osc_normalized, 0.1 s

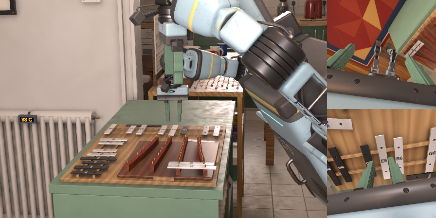R 358 -532 70, -1 1 -100, 96 -26 -1, 30. L 470 145 366, 0 0 -100, 0 -100 0, 110. Base. Camera 679 1368 600, -14 -96 -25, -99 16 -3

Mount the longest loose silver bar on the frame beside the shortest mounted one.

[-0.001, -0.020, -0.028, 0.003, -0.001, -0.020, 0.45, 0.000, 0.000, 0.000, 0.000, 0.000, 0.000, -1.00, 0.000, 0.000, 0.000]
